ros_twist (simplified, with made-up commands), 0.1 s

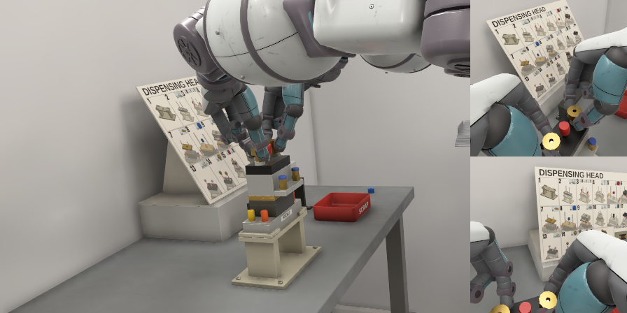R 797 247 231, 18 36 -92, 90 -44 0, 9, tips 22 36 153, 24 77 154, 9 54 89. L 788 322 230, -17 -37 -91, -90 43 0, 7, tips 21 -39 153, 24 -79 154, 9 -54 89. Camera 200 1113 404, 61 -77 -18, -79 -60 -11

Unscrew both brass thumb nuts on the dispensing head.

right_twist: {linear: {x: 0.008, y: 0.000, z: -0.008}, angular: {x: 0.01, y: 0.02, z: 1.18}}
right_gripper: {position: 0.000}
right_thumb: {thumb_x: 0.000, thumb_y: 0.000, thumb_z: 0.000}
right_index: {index_x: 0.000, index_y: 0.000, index_z: 0.000}
right_middle: {middle_x: 0.000, middle_y: 0.000, middle_z: -0.013}
left_twist: {linear: {x: -0.004, y: 0.001, z: -0.002}, angular: {x: 0.00, y: 0.03, z: 1.13}}
left_gripper: {position: 0.000}
left_thumb: {thumb_x: -0.002, thumb_y: -0.009, thumb_z: -0.004}
left_index: {index_x: 0.000, index_y: 0.000, index_z: 0.000}
left_middle: {middle_x: 0.000, middle_y: 0.003, middle_z: -0.012}
